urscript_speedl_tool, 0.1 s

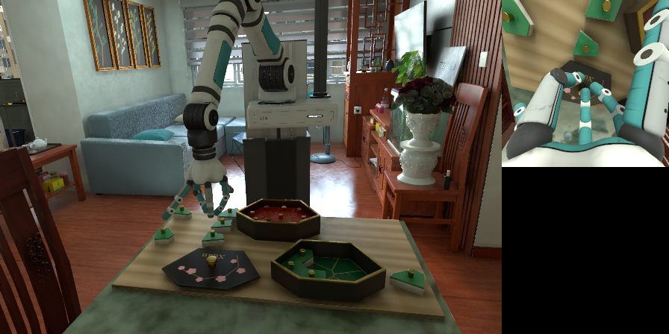R -128 382 819, 1 100 0, 72 -1 -69, 16, tips 0 -16 146, 111 -36 131, 10 13 147, -10 13 147, -113 -37 129. Base. Camera 514, -1 31 95, 100 5 0

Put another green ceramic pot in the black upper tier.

speedl(in_tool([-0.063, -0.249, 0.002, -0.02, -0.01, -1.25]), a=5)
rq_move(228)
set_thumb([0.000, 0.000, 0.000])
set_index([0.000, 0.000, 0.000])
set_middle([0.000, 0.000, 0.000])
set_ring([0.000, 0.000, 0.000])
set_little([0.000, 0.000, 0.000])
set_base([0.000, 0.000, 0.00])
